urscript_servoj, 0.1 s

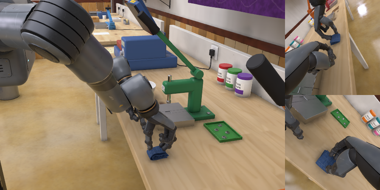R joints 77 80 -114 125 32 -41 85, 494 -222 43, -16 -3 -99, 98 13 -16, 28, tips 17 25 124, 26 69 125, 6 69 125, -13 40 66. L joints 51 48 -80 116 40 -36 26, 468 -47 43, 4 -9 -99, -42 90 -10, 0, tips 35 -77 94, 29 -110 121, 6 -40 65, -13 -37 60. Torso joints 769. Camera 257 -935 524, 24 89 -38, 97 -26 0
servoj([1.3366, 1.3890, -1.9921, 2.1744, 0.5646, -0.7076, 1.4887]) # right
rq_move(181) # right
set_thumb([0.017, 0.025, 0.124]) # right
set_index([0.026, 0.069, 0.125]) # right
set_middle([0.006, 0.069, 0.125]) # right
set_ring([-0.013, 0.040, 0.066]) # right
servoj([0.8882, 0.8379, -1.4028, 2.0197, 0.6982, -0.6355, 0.4553]) # left
rq_move(255) # left
set_thumb([0.035, -0.077, 0.094]) # left
set_index([0.029, -0.110, 0.121]) # left
set_middle([0.006, -0.040, 0.065]) # left
set_ring([-0.013, -0.037, 0.060]) # left
set_torso([0.769])

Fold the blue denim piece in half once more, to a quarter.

servoj([1.3224, 1.3776, -1.9890, 2.1631, 0.5500, -0.7045, 1.4996]) # right
set_thumb([0.035, -0.077, 0.095]) # left
set_index([0.029, -0.109, 0.121]) # left
